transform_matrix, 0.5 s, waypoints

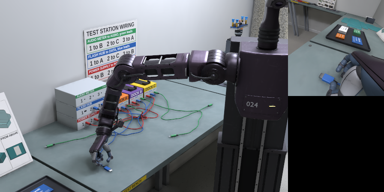R 117 -552 868, 23 40 -89, 87 -50 0, 14, tips 14 21 90, 14 58 92, 5 37 62, -8 33 56, -17 33 50. Base. Camera 1272 -114 1642, -90 -22 -37, -24 97 1
matrix: 0.444 0.867 0.226 0.117 0.771 -0.498 0.396 -0.552 0.456 -0.001 -0.890 0.868; gripper: 0.014; thumb: 0.014 0.021 0.090; index: 0.014 0.058 0.092; middle: 0.005 0.037 0.062; ring: -0.008 0.033 0.056; little: -0.017 0.033 0.050
base: 0.000 0.000 0.000

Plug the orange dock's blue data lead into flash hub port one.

matrix: 0.439 0.870 0.223 0.122 0.776 -0.492 0.395 -0.547 0.453 0.000 -0.891 0.846; index: 0.014 0.058 0.091
